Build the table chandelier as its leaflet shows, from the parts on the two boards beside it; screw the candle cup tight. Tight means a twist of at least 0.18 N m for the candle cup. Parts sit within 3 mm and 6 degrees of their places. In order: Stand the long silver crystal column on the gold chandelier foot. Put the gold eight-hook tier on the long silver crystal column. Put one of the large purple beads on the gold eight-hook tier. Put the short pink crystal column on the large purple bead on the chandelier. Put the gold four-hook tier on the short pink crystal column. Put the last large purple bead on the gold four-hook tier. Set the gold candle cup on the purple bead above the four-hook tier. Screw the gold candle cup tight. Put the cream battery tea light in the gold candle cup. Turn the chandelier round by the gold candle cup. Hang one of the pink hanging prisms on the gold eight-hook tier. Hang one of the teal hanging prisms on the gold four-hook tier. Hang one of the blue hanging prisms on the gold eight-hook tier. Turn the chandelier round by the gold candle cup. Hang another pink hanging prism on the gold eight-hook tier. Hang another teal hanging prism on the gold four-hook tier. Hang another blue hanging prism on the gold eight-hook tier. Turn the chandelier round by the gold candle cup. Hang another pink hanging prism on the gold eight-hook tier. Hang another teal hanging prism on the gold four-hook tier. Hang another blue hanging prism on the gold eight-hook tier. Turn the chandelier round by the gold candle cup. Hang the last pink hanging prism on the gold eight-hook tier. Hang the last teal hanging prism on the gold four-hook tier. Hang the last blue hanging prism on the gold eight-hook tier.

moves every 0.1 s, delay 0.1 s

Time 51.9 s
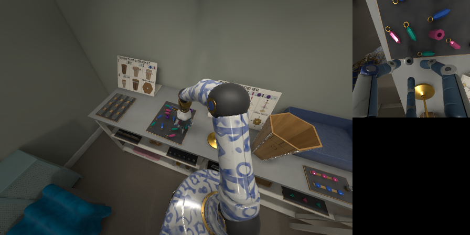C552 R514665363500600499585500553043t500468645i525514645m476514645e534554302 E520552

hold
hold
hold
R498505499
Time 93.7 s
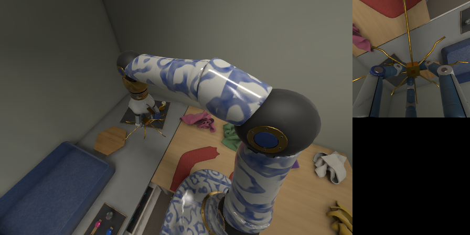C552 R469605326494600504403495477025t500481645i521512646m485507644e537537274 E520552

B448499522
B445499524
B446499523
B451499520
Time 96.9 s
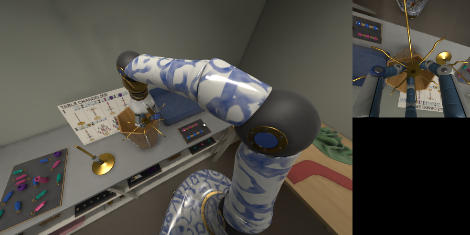C552 R469605327494600504403496477025t500481645i521512646m485507645e537537275 E520552

B493514517
B491518522
B489522526
B487525531
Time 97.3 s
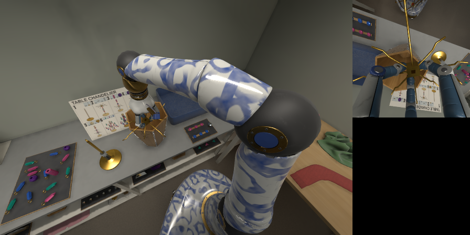C552 R469605327494600504403495477025t500481645i521512646m485507645e537537275 E520552

B485528534
B484531537
B482533540
B481535542
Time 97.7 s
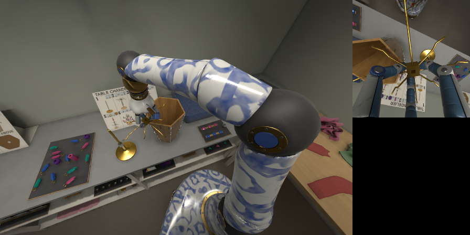C552 R469605327494600504403495477025t500481645i521512646m485507645e537537275 E520552

B481536544
B481536544
B480536544
B481536543
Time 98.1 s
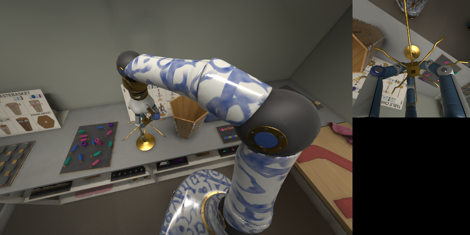C552 R469605327494600504403496477025t500481645i521512646m485507645e537537275 E520552

B481535542
B482533541
B483531538
B485529534
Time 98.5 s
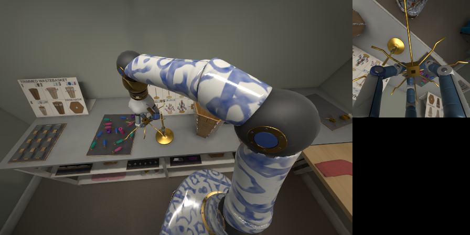C552 R469605327495600504403496477025t500481645i521512646m485507645e538537275 E520552

B487526531
B489522527
B490518522
B492515517
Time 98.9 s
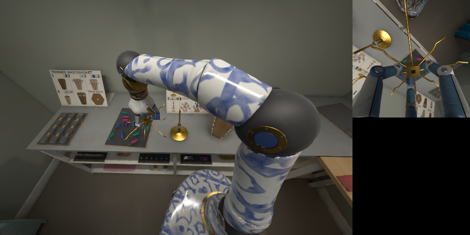C552 R469605327495600504403496477025t500481645i521512646m485507645e538537275 E520552

B495511512
B497506507
B499503503
B501507503
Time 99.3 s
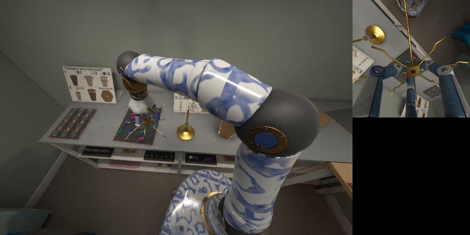C552 R469605327495600504403496477025t500481645i521512646m485507645e538537275 E520552

B503515507
B504523510
B505531514
B507538517
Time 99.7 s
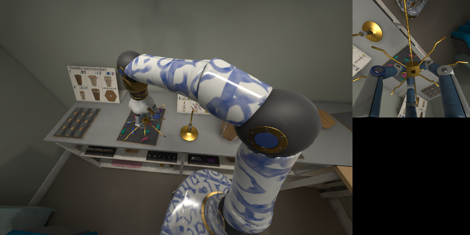C552 R469605327494600504403495477025t500481645i521512646m485507645e537537275 E520552

B508544519
B507547520
B507548521
B508548521
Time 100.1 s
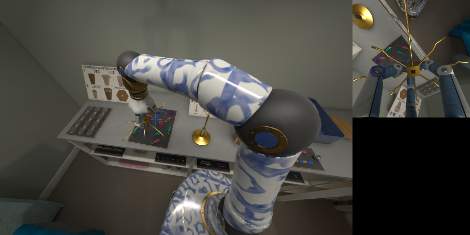C552 R469605327494600504403496477025t500481645i521512646m485507645e537537275 E520552

B508546520
B507542518
B506536516
B505530513
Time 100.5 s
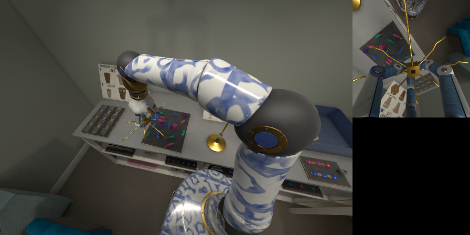C552 R469605327495600504403496477025t500481645i521512646m485507645e538537275 E520552

B503522509
B502513505
hold
hold
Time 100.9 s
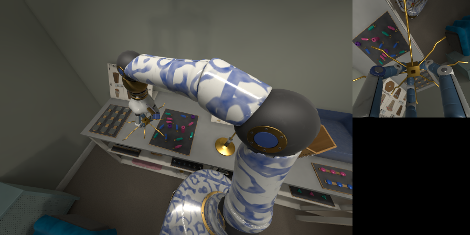C552 R469605327495600504403496477025t500481645i521512646m485507645e538537275 E520552

hold
hold
hold
hold
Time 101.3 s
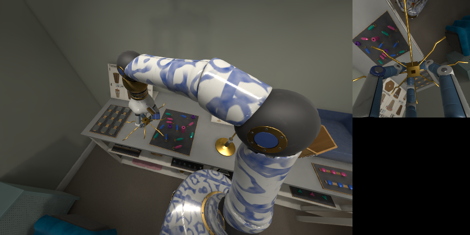C552 R469605327495600504403496477025t500481645i521512646m485507645e537537275 E520552

R507501500500503500500
R515502501500506500500
R529504502499511501500
R542506504499516501500
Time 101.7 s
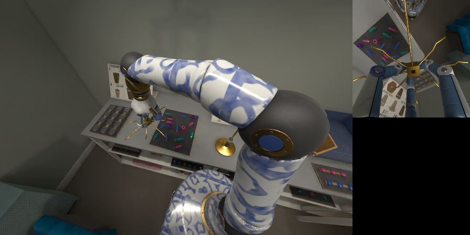C552 R472606327495600504402496481025t500481645i521512646m485507645e539536273 E520552

R552507505499520501500
R556508505499522501500m505501498
R558509505499523501500
R558509505499523501500
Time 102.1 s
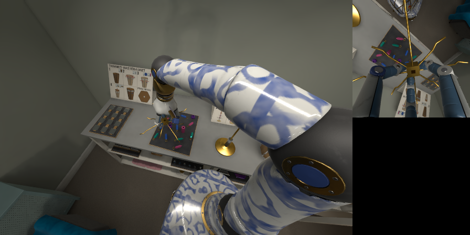C552 R493609329493600505401493510024t500481645i521512646m485507645e544533261 E520552

R558509505499523501500
R559509506499523501500
R558509506499522501500
R559510505498523501500
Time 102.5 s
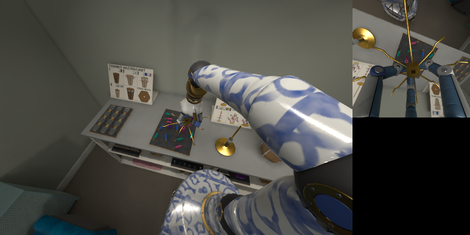C552 R518613332492600506410490543024t500481645i521512646m485508644e545531253 E520552

R559509505498523501500
R558509506499522500500
R558508506499520500500
R558507505499518500500
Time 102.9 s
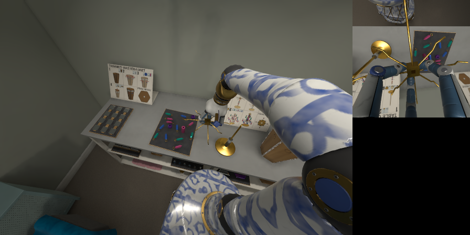C552 R544618334492599506431490571024t500481645i521512646m485508644e548531253 E520552

R559505505499516500500
R559503505499514500500
R558502505499511500500
R556502506500510500500
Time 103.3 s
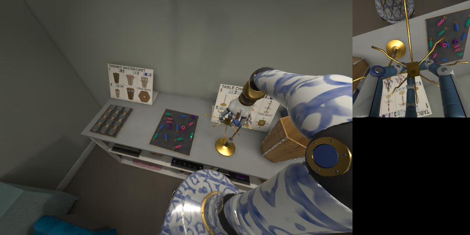C552 R570620337492599507450490586024t500481645i521512646m485508644e553532259 E520552

R547501505500508500500
R537501503500506500500
R523501502500504499500
R511500502500502499500
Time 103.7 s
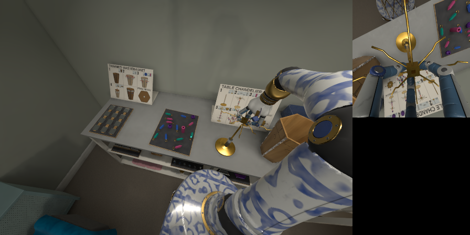C552 R590621339491599507462490592024t500481645i521512646m485508644e560534266 E520552

R503499501
hold
hold
hold
hold
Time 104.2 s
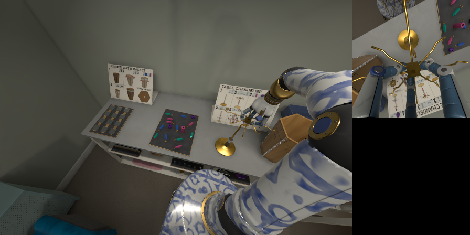C552 R593621339492599507463490592024t500481645i521512646m485508644e561535267 E520552

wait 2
R498501499500501500500
R497502499
R496502499
R495502498
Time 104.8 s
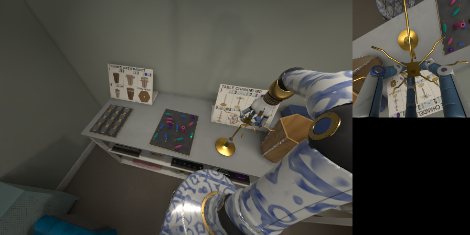C552 R593621339492599507464490593024t500481645i521512646m485508644e561534266 E520552

R495502498501501500500
R495502498
R495502498
R495503498500500501500
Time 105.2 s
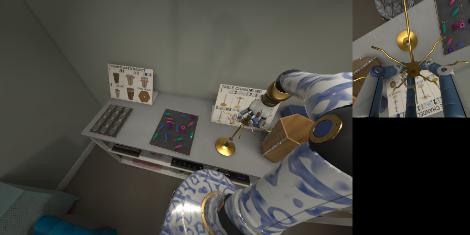C552 R591622338492599508465489593024t500481645i521512646m485508644e560534265 E520552

R496503498500501501500
R498503499
R499504499
R499506500
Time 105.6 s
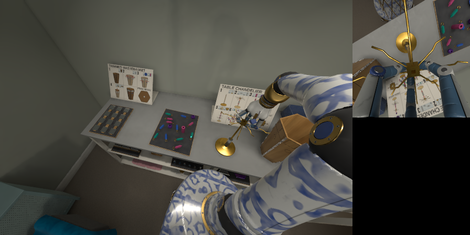C552 R589624338492599508466489593024t500481645i521512646m485508644e559534264 E520552

R500506500
R500505500
R500505500
R500505500
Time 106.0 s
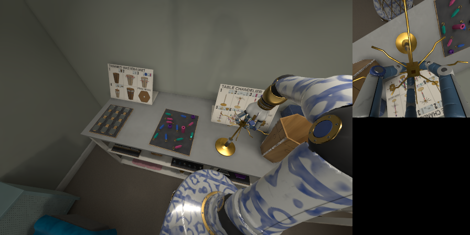C552 R589626338491599508466489593024t500481645i521512646m485508644e560534265 E520552

R500505500
R500505499
R500505499
R500505500
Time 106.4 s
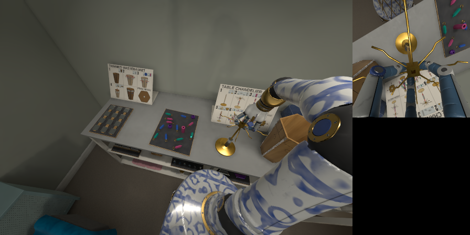C552 R588629338491599508466489593024t500481645i521512646m485508644e560534266 E520552

R500504500
R500502500t501504498m504501499
hold
hold
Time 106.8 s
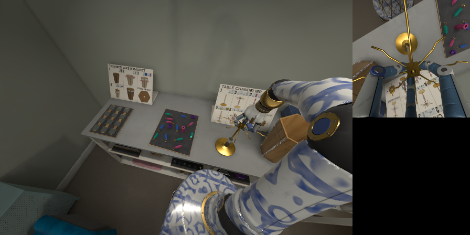C552 R589630337492599508466489593024t500481645i521512646m485507644e561534266 E520552

R500503500500500499500
R500507500501499497500t501503499i490493495m503501500
R499513500502499492500t501502500i491494496m502502500
R499516499503500486500m501502500
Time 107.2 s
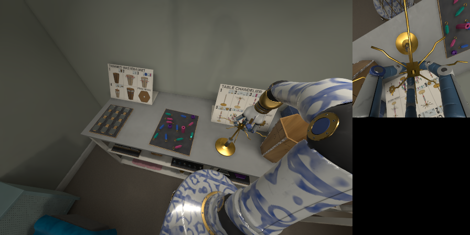C552 R589632337493599509465489593025t500481645i521512646m485508644e560534266 E520552

R498517499505500483500t500501499i492495496
R498516499505500482500t500501499
R499517499505500481500i493494497m502503500
R499518499505500481500i494493498m502504500
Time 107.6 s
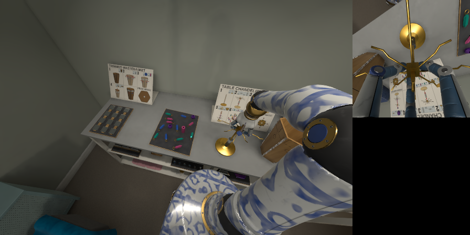C552 R589639337516597515463492592025t500481644i520514645m483507645e556533264 E520552

R498522498505500483500i495492498
R499527498504500486500m503505500
R499533499502500492500t500500501
R499535499i495494498m504501498
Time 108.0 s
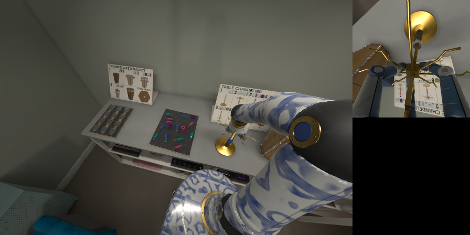C552 R589648337540589522461495592026t500481644i520515646m482507645e553534268 E520552

R499529499500500499500
R499520499
R500512499
R500506499
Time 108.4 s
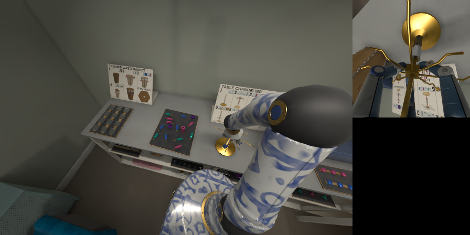C552 R589661337542588522461495592027t500480645i520514646m482506644e553538279 E520552

hold
hold
hold
R500499500500500500500
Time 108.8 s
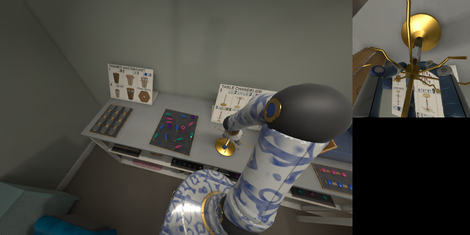C552 R589662337542588522461495592026t500481645i520513646m482506644e553539281 E520552

hold
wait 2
R500500500500500500500
hold
hold
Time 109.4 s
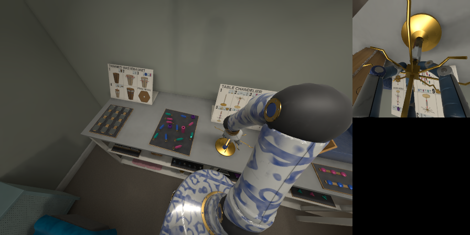C552 R589662337542588522460496592026t500481645i520513646m482506644e554539281 E520552

hold
R499500500501501500500m503502500
R499500499t500496500i500499499m499504501
Rt500488501i507503500m491509502
Rt500484501i511505501m487511502
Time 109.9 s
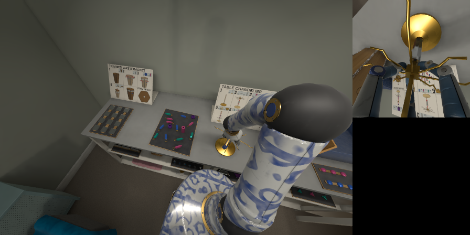C552 R589662337542588522461495592028t500479645i521513646m481506645e553539281 E520552

Rt500485501i511505501m487511502
R500499500t500490501m490511501
R500494500t500494500i503502500m494509500
R499488501t500496500m496509500
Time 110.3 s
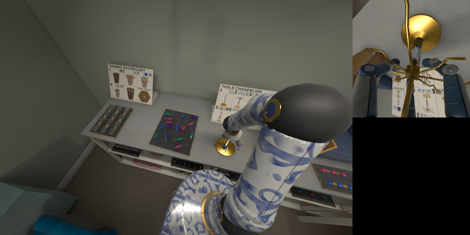C552 R589662337542588522461495592057t500463647i531518647m467516646e553539281 E520552

R493479501t500499500i498499500m500503500
R485473500t500506499i494496499m507496499
R467474501500501500500t500502500i500499500m501498500
R451480507501503502500t500501500i499500500m501498500
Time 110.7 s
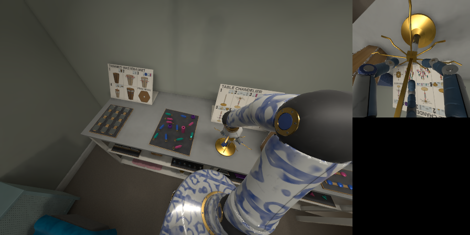C552 R583653337542588523461495592055t500463646i529516646m468519646e552535273 E520552

R452490524502512507500t500500501i503502500m500499500
R462498541503522512500m500499500
R471505552504528515500
R478511555505532517500
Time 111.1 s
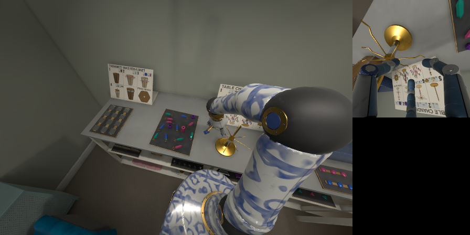C552 R564649349536592517484488598056t500464647i531518646m468518646e549536276 E520552

R488520555504534517500
R499529553502535516500t500499499
R509538549501534515500
R515542544501533514500i501500500
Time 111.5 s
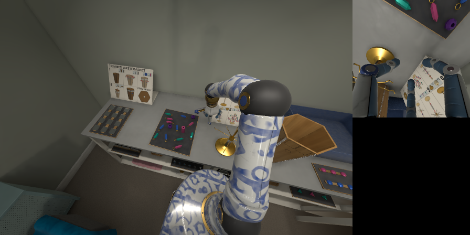C552 R560659372519598506538488592057t500463647i531518646m468518646e552549298 E520552

R517542539500531512500
R517538534500528511500
R513527524501520508500
R508516514501511504500
